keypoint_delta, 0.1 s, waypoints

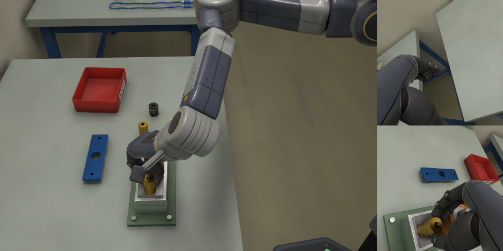R -91 642 480, 0 100 0, -75 -1 66, 22, tips 8 27 124, 24 62 125, 6 65 125, -10 43 56, -22 42 51. L 115 484 77, 0 100 0, 98 0 18, 96, tips 15 12 123, 21 -106 124, 4 -106 125, -13 -107 122, -28 -104 102. Base. Camera 760, -1 71 70, 100 1 0

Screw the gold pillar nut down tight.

R500500500506501495496501505t502495499i500506500m500505500r500499502l500500500 L500500499500500501500501501 B500500500
